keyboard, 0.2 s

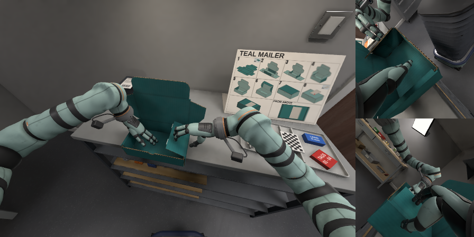R 23 345 229, -44 89 9, -87 -45 19, 47, tips 13 10 104, 18 69 105, 4 70 105. L -178 405 284, -35 93 6, -93 -36 12, 25, tips 47 -87 63, 22 -121 81, 4 -129 86. Base. Head 0 31. Camera 1269, 0 71 70, 100 0 0

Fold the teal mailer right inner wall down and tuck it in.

R> a2 f7 l2 middle 0 -1 -1 L> x15
